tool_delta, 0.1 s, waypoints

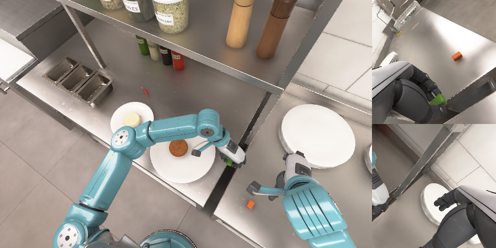R 224 547 117, 0 100 0, 54 0 84, 96, tips 15 -12 123, 21 106 124, 4 106 125. L 125 726 213, 0 100 0, -90 0 44, 15, tips 15 -33 124, 21 -63 125, 4 -63 125. Camera 805, -4 89 46, 100 5 0

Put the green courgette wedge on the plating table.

R500500500 L496402520501499489486t501491497i500505499m500504499
